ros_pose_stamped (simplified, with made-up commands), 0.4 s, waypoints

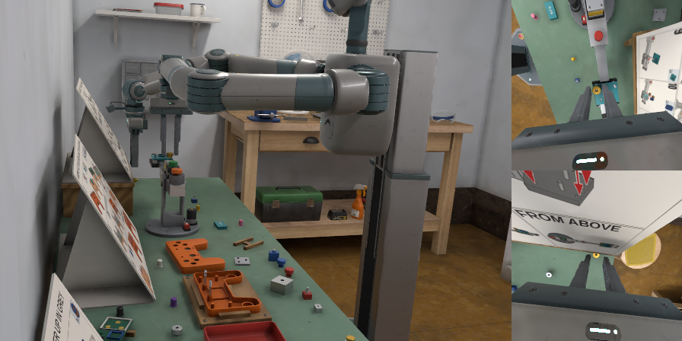R 756 -266 73, 0 0 -100, 21 -98 0, 30. L 612 -13 170, 0 0 -100, 98 20 0, 27. Base. Camera 491 1651 503, -9 -97 -22, -100 8 6
right_pose: {position: {x: 0.7560, y: -0.2658, z: 0.0729}, orientation: {x: -0.994, y: -0.107, z: 0.000, w: 0.000}}
right_gripper: {position: 0.0299}
left_pose: {position: {x: 0.6118, y: -0.0125, z: 0.1703}, orientation: {x: -0.633, y: -0.774, z: 0.000, w: 0.000}}
left_gripper: {position: 0.0268}
base: {forward: 0.0000, left: 0.0000, turn_left: 0.000}

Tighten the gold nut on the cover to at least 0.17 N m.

right_pose: {position: {x: 0.7559, y: -0.2658, z: 0.0727}, orientation: {x: -0.994, y: -0.107, z: 0.000, w: 0.000}}
left_pose: {position: {x: 0.6121, y: -0.0127, z: 0.1708}, orientation: {x: -0.155, y: -0.988, z: -0.001, w: 0.001}}
base: {forward: 0.0000, left: 0.0001, turn_left: 0.000}
